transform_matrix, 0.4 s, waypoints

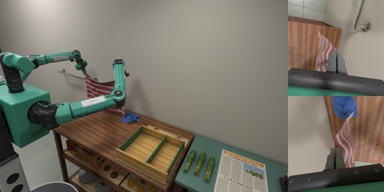R 769 -217 398, 36 17 -92, -93 1 -37, 2. L 774 241 399, 37 0 -93, 93 0 37, 2. Base. Camera -362 -1069 912, 80 43 -41, 50 -87 5
right matrix: 0.058 -0.930 0.363 0.769 -0.985 0.007 0.175 -0.217 -0.165 -0.368 -0.915 0.398; gripper: 0.002
left matrix: 0.005 0.931 0.366 0.774 1.000 -0.004 -0.003 0.241 -0.002 0.366 -0.931 0.399; gripper: 0.002
base: 0.000 0.000 0.000

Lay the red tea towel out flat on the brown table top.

right matrix: 0.058 -0.928 0.367 0.758 -0.985 0.007 0.174 -0.216 -0.164 -0.372 -0.914 0.361; gripper: 0.004
left matrix: 0.005 0.928 0.373 0.764 1.000 -0.004 -0.004 0.242 -0.002 0.373 -0.928 0.361; gripper: 0.005
